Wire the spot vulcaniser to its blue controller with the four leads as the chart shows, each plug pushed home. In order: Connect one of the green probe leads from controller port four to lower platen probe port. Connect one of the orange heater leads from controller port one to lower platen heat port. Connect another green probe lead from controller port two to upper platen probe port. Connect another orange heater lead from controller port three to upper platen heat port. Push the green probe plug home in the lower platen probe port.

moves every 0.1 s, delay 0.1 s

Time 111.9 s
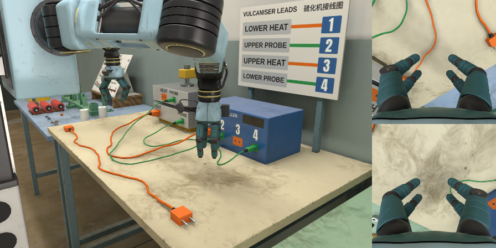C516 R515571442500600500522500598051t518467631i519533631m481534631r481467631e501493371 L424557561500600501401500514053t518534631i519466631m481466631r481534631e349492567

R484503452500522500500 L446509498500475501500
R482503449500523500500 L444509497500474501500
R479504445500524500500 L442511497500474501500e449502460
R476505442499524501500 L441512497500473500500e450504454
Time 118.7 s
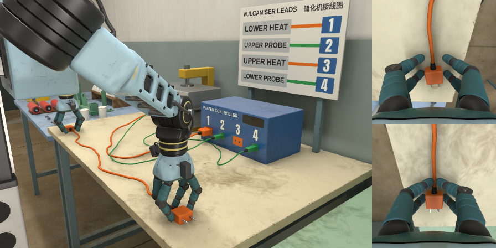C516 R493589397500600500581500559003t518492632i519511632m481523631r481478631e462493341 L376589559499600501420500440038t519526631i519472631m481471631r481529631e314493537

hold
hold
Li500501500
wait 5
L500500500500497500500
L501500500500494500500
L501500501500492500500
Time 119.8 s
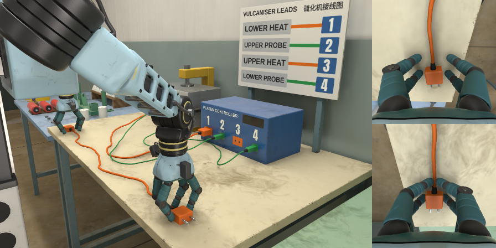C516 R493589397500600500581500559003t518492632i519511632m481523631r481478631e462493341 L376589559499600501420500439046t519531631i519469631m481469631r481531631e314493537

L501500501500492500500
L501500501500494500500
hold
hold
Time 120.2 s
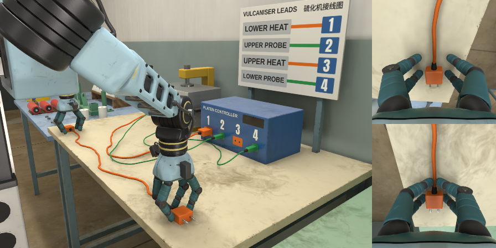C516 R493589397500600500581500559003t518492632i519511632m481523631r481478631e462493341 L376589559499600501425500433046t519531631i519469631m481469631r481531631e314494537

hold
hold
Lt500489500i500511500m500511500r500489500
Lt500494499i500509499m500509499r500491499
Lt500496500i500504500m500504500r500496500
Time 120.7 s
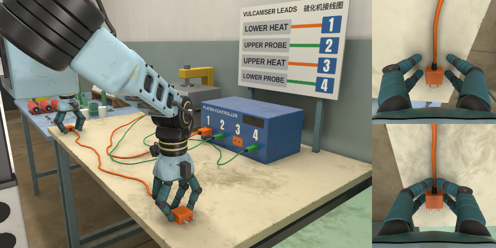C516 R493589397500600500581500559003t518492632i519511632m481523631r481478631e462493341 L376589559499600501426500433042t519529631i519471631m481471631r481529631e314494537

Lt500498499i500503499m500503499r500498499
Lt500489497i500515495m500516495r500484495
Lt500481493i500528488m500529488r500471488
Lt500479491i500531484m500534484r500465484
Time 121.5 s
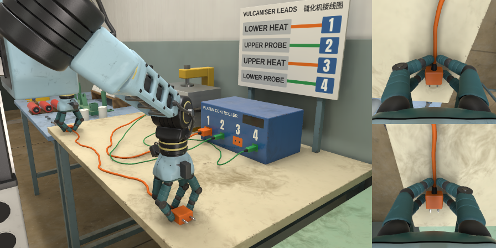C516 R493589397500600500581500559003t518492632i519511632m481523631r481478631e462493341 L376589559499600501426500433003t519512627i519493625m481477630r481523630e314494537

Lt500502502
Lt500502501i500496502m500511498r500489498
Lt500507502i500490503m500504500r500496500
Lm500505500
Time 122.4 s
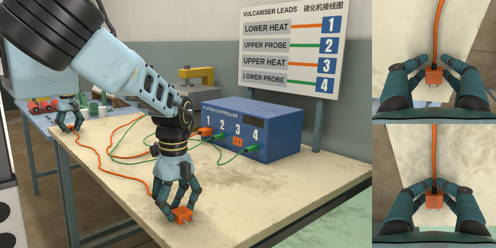C516 R493589397500600500581500559003t518492632i519511632m481523631r481478631e462493341 L376589559499600501426500433023t519520631i519481631m481476632r481524632e314494537

Lr500498499
Lt500495500i500504500m500503499
Lt500495500i500504500m500502499r500498499
Lt500495500i500504500
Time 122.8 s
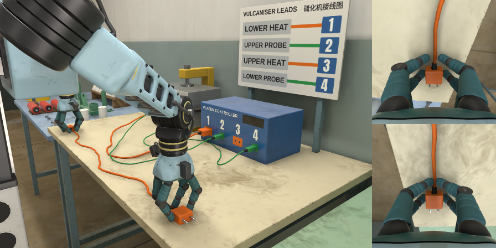C516 R493589397500600500581500559003t518492632i519511632m481523631r481478631e462493341 L376589559499600501426500433015t519515631i519485631m481476632r481525632e314494537

Lt500495500i500504500r500499499
Lt500495500i500504501m500502500r500499500
Lt500495500i500504501m500501500
Lt500494500i500505500
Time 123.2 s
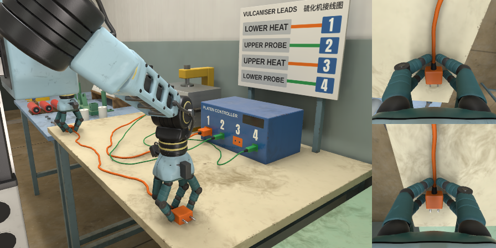C516 R493589397500600500581500559003t518492632i519511632m481523631r481478631e462493341 L376589559499600501426500433005t519510632i519489631m481475632r481525631e314494537

Lt500498499i500507499
Lt500495498i500505498m500504499r500497499
Lt500486493i500519491m500518494r500483495
Lt500477488i500529482m500531487r500470488
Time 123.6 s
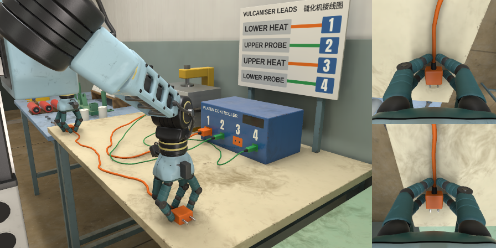C516 R493589397500600500581500559003t518492632i519511632m481523631r481478631e462493341 L376589559499600501426500433004t519510633i519490632m481475632r481525631e314494537

Lt500473484i500536476m500537482r500464483
hold
Li500535476
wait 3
R501498500500499500500 L500499500500501500500
R502496500500498500500 L501497501500502500500
R504493501500496500500 L502494502500504500500
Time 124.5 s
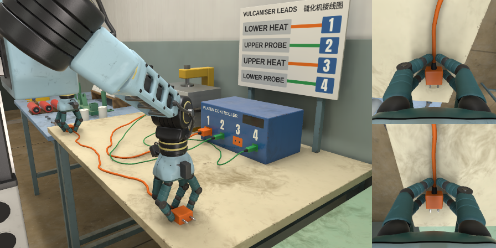C516 R493589397500600500581500559003t518492632i519511632m481523631r481478631e462493341 L376589559499600501426500433003t519509632i519491632m481477631r481523631e314494537

R506490502500494500500 L503491503500506500500
R508486504500492500500 L504488503500509500500
R510483505500490500500 L505485503500511500500
R512483507500488500500 L508482504500513500500
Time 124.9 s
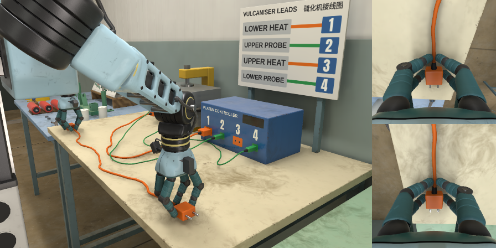C516 R494587398500600500578500562003t519492632i519511632m481523631r481478631e462493341 L377587560499600501423500436003t519509632i519491632m481477631r481523631e314493537

R514486509499486500500 L510481504500515500500
R514489513500484500500 L513480506500517500500
R513492516500482500500 L516481507500519500500
R511494519500481500500 L518482506500520500500
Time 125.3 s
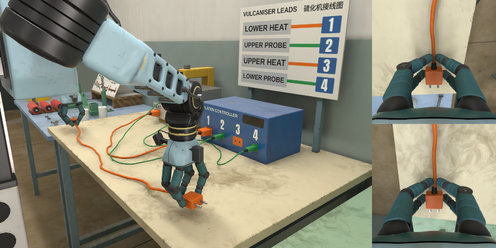C516 R499581400500600500568500573003t519492632i519511632m481523631r481478631e464493342 L380581561499600501414500449003t519509632i519491632m481477631r481523631e315493538

R510495522500480500500 L520484505500521500500e509504513
R507495525500480500500 L522485503500521500500
R506495527500480499500 L524486503500521500500
R505496529500480499500 L526486502500521500500
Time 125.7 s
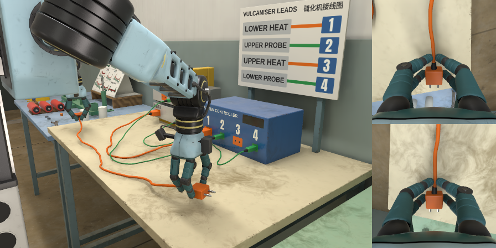C516 R502580406500600500554500584003t519492632i519511632m481523631r481478631e471493345 L385576562500600501406500466003t519509632i519491632m481477631r481523631e317493542

R505497531500480500500 L527486501500521500500
R505497533500480500500 L528486499500522500500
R505496534501480500500 L529487499500522500500
R504495535501481500500 L530487498500522500500
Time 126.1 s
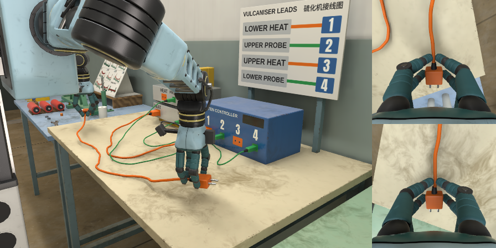C516 R504579416500600499533501594003t519492632i519511632m481523631r481478631e481494350 L394572563499600501400499491003t519509632i519491632m481477631r481523631e322494548

R503495536501481500500 L531488498500521500500
R501496539500481500500 L532488497500521500500
R501497540500480500500 L534489497500521500500
R501497541500480500500e532500535 L535490498500521499500
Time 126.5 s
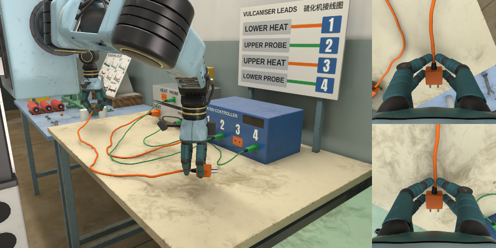C516 R505578427500600499513501599003t519492632i519511632m481523631r481478631e490495357 L403568563499600501401499514003t519509632i519491632m481477631r481523631e329494555

R501498540501480500500e529499537 L537491498500521499500
R503498540501481499500 L538491499500520499500
R505498540501482499500 L539491499500520499500
R508498539501482500500 L540491500500520500500
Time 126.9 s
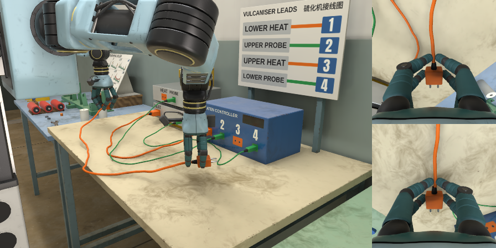C516 R506577440500600499492501600003t519492632i519511632m481523631r481478631e500496369 L414565562500600501406499535003t519509632i519491632m481477631r481523631e339494562

R510499538501482500500 L540491501500519500500
R512499536501482500500 L541490502500519500500e542495516
R515500535500482500500 L541491502500518499500e542494513
R518500534500484500500 L540491503500518499500
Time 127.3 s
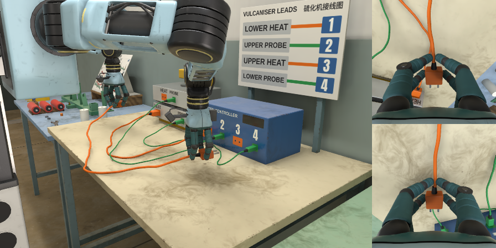C516 R509577452500600500473500596003t519492632i519511632m481523631r481478631e506496380 L427563563499600501416499554003t519509632i519491632m481477631r481523631e352493568

R522502533500485500500 L540492505500516499500
R523503532501486500500 L540494506500515500500
R524504531501487500500 L539495507499513500500
R524504529501489500500 L539496508499512501500
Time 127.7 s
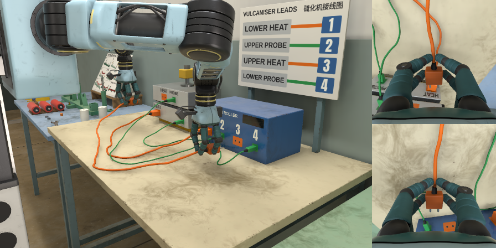C516 R514578461500600499459501591003t519492632i519511632m481523631r481478631e509496391 L438561564500600501425499567003t519509632i519491632m481477631r481523631e364492571

R524504526500490500500 L537496509499510501500
R522505523500492500500 L534496508499509501500
R519505521500493500500 L530496507499508500500
R516504517500494500500 L525497506500506500500
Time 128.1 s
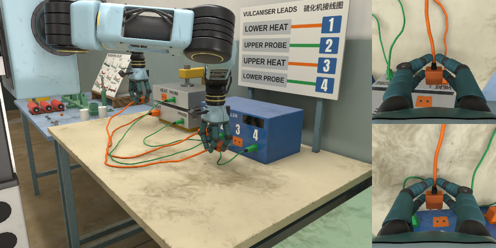C516 R522579471499600499448500585003t519492632i519511632m481523631r481478631e511498400 L451559567498600499435499576003t519509632i519491632m481477631r481523631e376492571

R514503514500495500500e501501522 L521498505500505500500
R510502510500496500500 L516498504500504500500e521497496
R507501507501497499500 L512498503
R504500504
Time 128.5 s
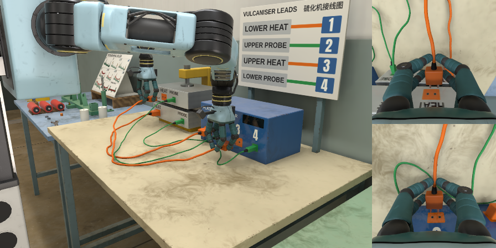C516 R527581476498600498443500582003t519492632i519511632m481523631r481478631e511499407 L458559569497600498440500580003t519509632i519491632m481477631r481523631e384492571

L503499500
hold
hold
hold
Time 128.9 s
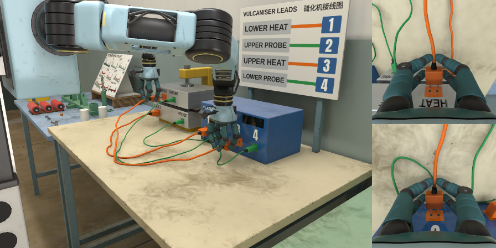C516 R528581478499600499442500581003t519492632i519511632m481523631r481478631e511498408 L460559570497600498441500581003t519509632i519491632m481477631r481523631e386491570

hold
hold
R499499499
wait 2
R499498500499500500500 L500499500500501501500
R500498501 L501499501
R501498502499499501500 L503499501
R502499503 L504499501500501501500
R502499503 L504499501
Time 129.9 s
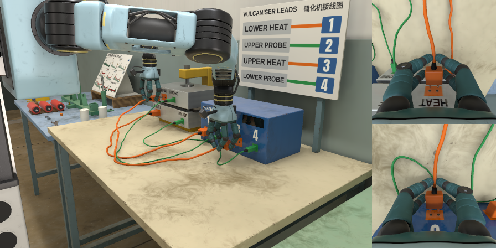C516 R528581478499600498442501581003t519492632i519511632m481523631r481478631e511498409 L461559570497600498441499581002t519509632i519491632m481477631r481523631e387491570

R502498502 L503499501
R501498501 L501499501500501500500
L500499500
hold
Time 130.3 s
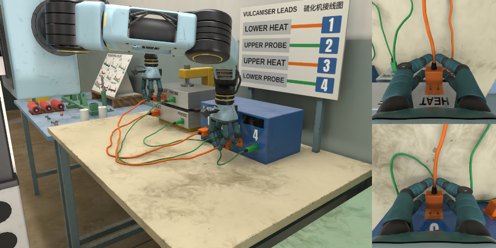C516 R529581479498600498441500581003t519492632i519511632m481523631r481478631e511499410 L462559571496600498442499582002t519509632i519491632m481477631r481523631e388491570

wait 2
R500499499
R501499499 L500500500
L501500501
R501500500 L502500501
R502500500 L502499501
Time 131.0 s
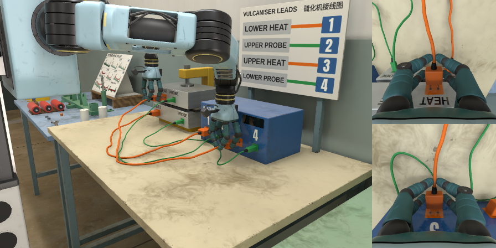C516 R530580479498600498441500581003t519492632i519511632m481523631r481478631e511498410 L462559571496600498443499582002t519509632i519491632m481477631r481523631e389491570

R502500501 L502499501
R502499501 L503499502
R502498502 L503499502
R502498502 L503499502
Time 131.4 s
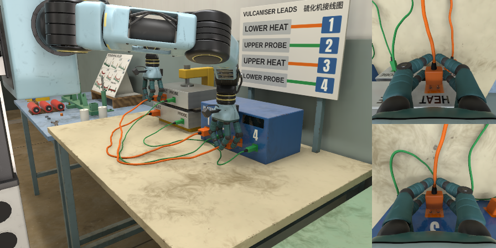C516 R530581480498600498441500581003t519492632i519511632m481523631r481478631e511499411 L463559572496600498443499582002t519509632i519491632m481477631r481523631e390491570

R502499502 L502499501
R501499501500500500500 L501499501
R501499500
hold
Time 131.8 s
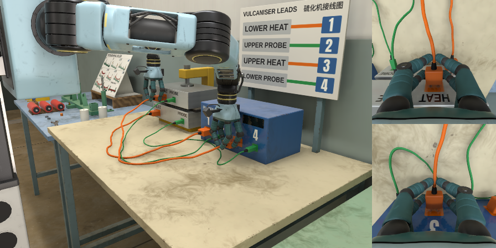C516 R531580480498600498441500581003t519492632i519511632m481523631r481478631e511499412 L464559572496600498443499582002t519509632i519491632m481477631r481523631e391491569

hold
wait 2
R501499500
R502499501
R503499502
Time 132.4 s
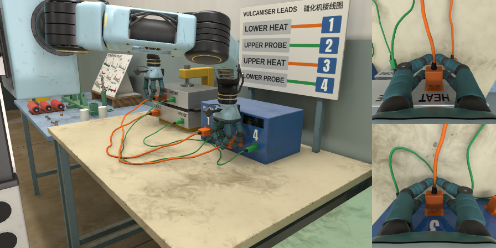C516 R531580480498600498441500581003t519492632i519511632m481523631r481478631e511499412 L464559573496600498443499582002t519509632i519491632m481477631r481523631e391491569

R505499503
R506499503
R507500504
R506500504
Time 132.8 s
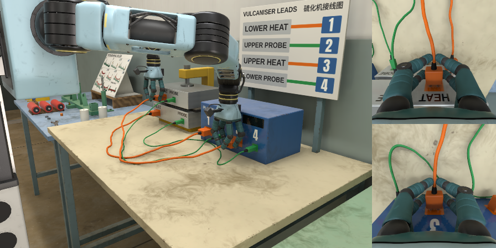C516 R532580481498600498441500581003t519492632i519511632m481523631r481478631e511499413 L464559573496600498443499582002t519509632i519491632m481477631r481523631e391491569

R506499504
R506498504
R507498505
R508499505
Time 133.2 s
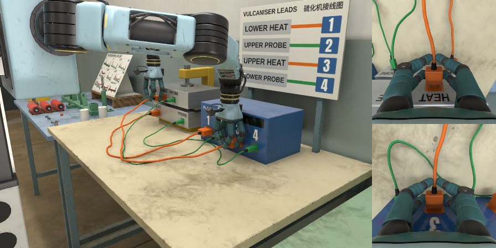C516 R533581482497600497441500581003t519492632i519511632m481523631r481478631e511500415 L464559573496600498443499582002t519509632i519491632m481477631r481523631e391491569

R508499506
L501500500
hold
hold
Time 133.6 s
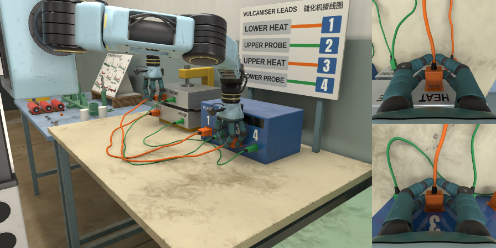C516 R534580483497600497441500581003t519492632i519511632m481523631r481478631e510500416 L464559572496600498443499582002t519509632i519491632m481477631r481523631e391492569

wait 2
R503499502
R501498500
R499498499
R498498498
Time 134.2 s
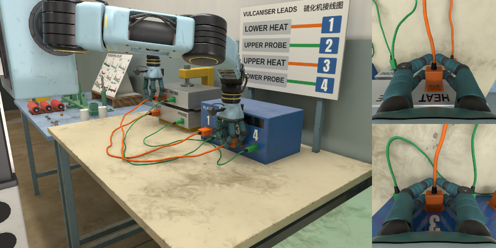C516 R534580483497600497441501581003t519492632i519511632m481523631r481478631e510500416 L464559572496600498443499582002t519509632i519491632m481477631r481523631e391492569

R497499498
R496499498
hold
hold
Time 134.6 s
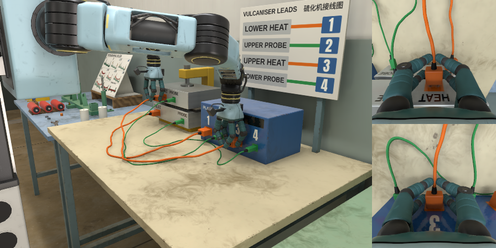C516 R534580482498600498441500581003t519492632i519511632m481523631r481478631e511500415 L464559573496600498443499582002t519509632i519491632m481477631r481523631e391491569

hold
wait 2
R499499499
hold
hold
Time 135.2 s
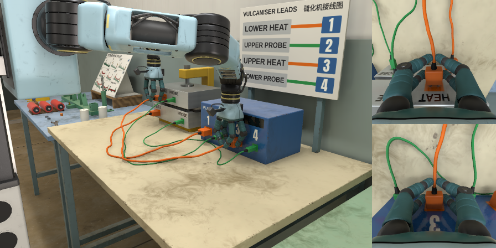C516 R534580482498600498441500581003t519492632i519511632m481523631r481478631e511500414 L464559573496600498443499582002t519509632i519491632m481477631r481523631e390491569

hold
R499499499
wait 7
Rr500533484
Rt500516490i500474484m500473489r500526489 L501499500
R498499498t500495497i500498496m500491497r500508497 L502499501
Rt500481499i500518499m500506500r500493500 L503499502
